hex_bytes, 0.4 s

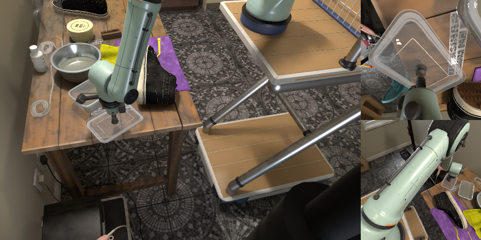R -175 704 569, 0 100 0, -25 0 97, 0. Camera 730, 6 77 64, 100 -7 0

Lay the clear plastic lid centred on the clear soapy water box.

82E85E5D38018057C7FFF
